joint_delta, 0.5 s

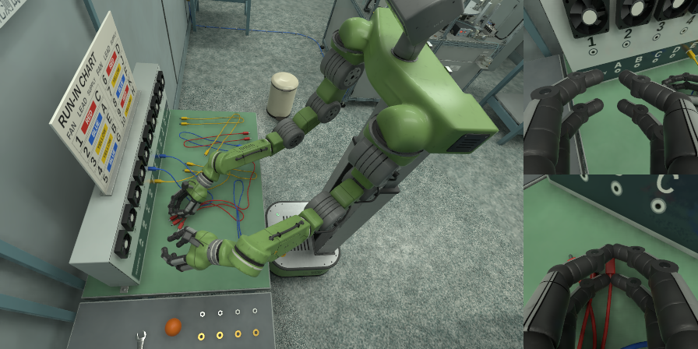R joints -27 6 41 48 27 -45 83, 662 153 27, 65 53 -54, 63 -78 0, 0, tips 18 -2 146, 18 7 147, -18 7 146, -18 -8 146. L joints 33 -18 88 47 71 -94 72, 619 348 217, 78 -28 -56, -34 -94 0, 15, tips 18 16 146, 18 -16 147, -18 -16 147, -18 16 146. Torso joints 698. Base. Camera 473 593 941, -13 -55 -82, -99 7 11

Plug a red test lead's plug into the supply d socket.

R476473572519396413653500t500533475i500453461m500455463r500545464 L501499501501501499500501t500500501i500500500m500500500r500500500 B500500500
